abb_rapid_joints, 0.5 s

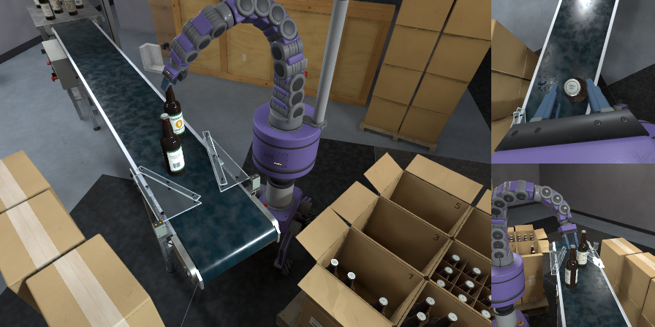R joints 25 2 15 24 -65 24 -101, 323 -427 1243, -3 -56 -83, -100 5 1, 50. Torso joints 109. Base. Camera 1191 403 1875, -64 -34 -69, -47 88 0
MoveAbsJ [25.3,1.7,15.4,24.0,-65.2,23.6,-100.8], vmax, fine, tool0;
g_MoveTo 49.6;
Set_torso [108.9];
Set_base [0.0,0.0,0.0];

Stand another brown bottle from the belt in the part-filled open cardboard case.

MoveAbsJ [27.2,2.2,15.5,24.4,-66.1,22.6,-100.3], vmax, fine, tool0;
g_MoveTo 48.3;
Set_base [0.0,0.2,0.0];
